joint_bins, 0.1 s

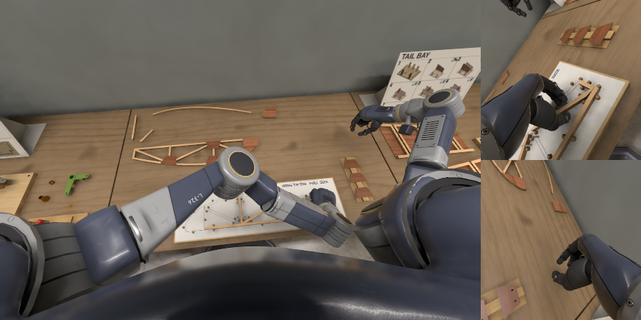R joints 70 50 -40 57 66 -89 -74, 466 -508 146, 0 0 -100, 77 64 0, 6, tips 15 32 124, 16 62 126, 6 44 75, -10 40 66, -21 39 60. L joints -57 63 -101 50 32 -68 101, 217 -320 34, 3 0 -100, -87 49 -2, 20, tips 15 -29 125, 23 -64 126, 7 -64 126, -10 -41 65, -22 -39 58. Torso joints 736. Base. Head -6 63. Camera 96 -10 717, 45 -4 -89, -10 -100 0

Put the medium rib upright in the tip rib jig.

128 128 128 128 128 128 128 16 128 128 128 128 128 128 128 128 128 128 128 128 128 128 128 130 130 129 132 128 125 127 53 128 128 128 128 128 128 128 128 128 128 128 128 128 128 128 128 128 128 128 128 128
